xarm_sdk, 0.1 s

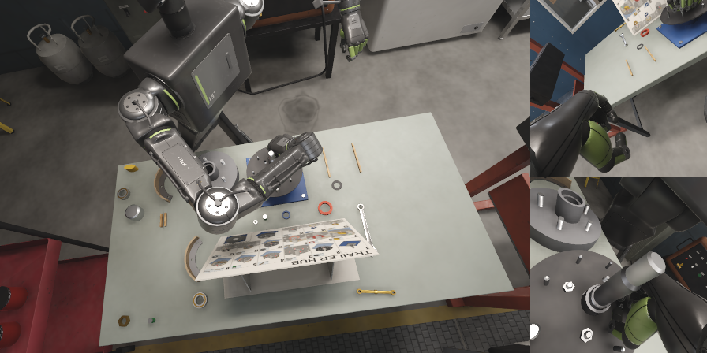R 308 -33 923, 0 -2 -100, -98 22 0, 3, tips 18 33 106, 19 60 107, 7 43 71, -9 40 62, -21 39 56. L 318 402 1015, 0 1 -100, -76 65 0, 8, tips 18 -30 106, 18 -63 108, 7 -43 74, -10 -40 66, -22 -39 60. Base. Camera 580 -361 1761, -31 27 -91, 83 55 -11
right.set_servo_cartesian([307.9, -33.2, 922.9, -179.7, -0.8, -102.5])
right.set_gripper_position(29)
right.move_thumb(17.9, 33.1, 105.7)
right.move_index(18.7, 59.6, 106.9)
right.move_middle(6.5, 43.1, 70.5)
right.move_ring(-9.4, 40.0, 62.4)
right.move_little(-21.2, 39.1, 55.9)
left.set_servo_cartesian([318.0, 402.2, 1014.6, 179.9, 0.5, -130.4])
left.set_gripper_position(68)
left.move_thumb(17.7, -30.5, 106.4)
left.move_index(17.7, -63.3, 107.9)
left.move_middle(6.6, -43.2, 73.7)
left.move_ring(-9.8, -39.8, 66.4)
left.move_little(-21.6, -38.9, 59.8)
base.move(0.0, 0.0, 0.0)

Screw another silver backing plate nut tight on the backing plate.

right.set_servo_cartesian([308.0, -32.9, 922.0, -179.3, -0.9, -78.5])
right.set_gripper_position(57)
right.move_thumb(18.2, 30.9, 105.9)
right.move_index(18.1, 61.7, 106.4)
right.move_middle(6.5, 43.2, 70.6)
right.move_ring(-9.5, 40.1, 62.6)
right.move_little(-20.9, 38.8, 55.8)
left.set_servo_cartesian([318.3, 403.1, 1014.4, 180.0, 0.5, -130.4])
left.set_gripper_position(66)
left.move_thumb(17.7, -30.6, 106.3)
left.move_index(18.1, -62.5, 107.4)
left.move_middle(6.6, -43.2, 73.8)
left.move_ring(-10.0, -39.9, 66.2)
left.move_little(-21.1, -38.9, 59.1)
